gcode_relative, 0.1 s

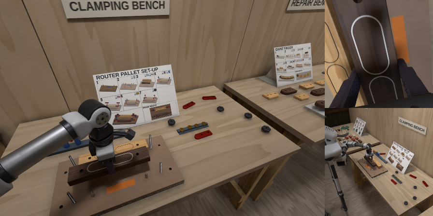R 627 38 102, 1 0 -100, -100 -4 -1, 56. Base. Head -18 36. Camera 253 -28 582, 77 -26 -58, -32 -95 0

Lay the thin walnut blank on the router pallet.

G91 G1 X-3.6 Y-2.9 Z-1.0 A0.0 B0.0 C0.0 S45.6
